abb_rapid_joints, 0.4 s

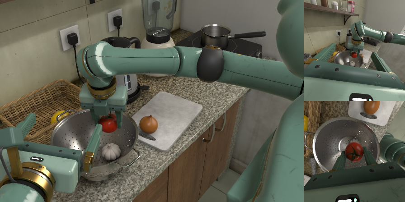R joints 93 -2 -73 65 120 -136 -11, 548 17 158, 10 -12 -99, -82 -58 -1, 50. L joints 17 61 12 136 -90 47 -35, 434 206 334, 57 -82 -7, -82 -56 -12, 110. Torso joints 308. Camera 63 401 678, 52 -61 -59, -76 -65 0
T_ROB_R: MoveAbsJ [92.8,-2.2,-73.1,65.3,120.0,-136.0,-10.9], vmax, fine, tool0;
T_ROB_R: g_MoveTo 49.8;
T_ROB_L: MoveAbsJ [16.7,61.1,12.3,136.1,-89.9,47.0,-35.1], vmax, fine, tool0;
T_ROB_L: g_MoveTo 110.0;
Set_torso [307.8];

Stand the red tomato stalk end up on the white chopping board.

T_ROB_R: MoveAbsJ [93.3,14.5,-71.8,80.0,126.8,-139.6,-16.7], vmax, fine, tool0;
T_ROB_R: g_MoveTo 46.3;
T_ROB_L: MoveAbsJ [16.8,61.2,12.2,136.1,-89.9,47.0,-35.0], vmax, fine, tool0;
